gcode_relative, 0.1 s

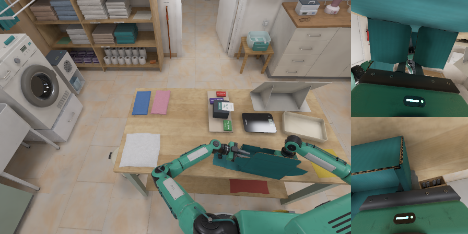R 465 -231 901, -32 5 -95, -16 -99 1, 9. L 510 -34 957, -18 -97 -15, 98 -19 3, 17. Base. Camera 53 326 1988, 58 8 -81, 7 -100 -5

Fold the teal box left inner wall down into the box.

T1 G91 G1 X-0.4 Y-0.2 Z0.6 A-0.1 B0.0 C-0.1 S7.3
T2 G91 G1 X2.1 Y15.2 Z2.5 A1.1 B-0.1 C0.1 S13.2
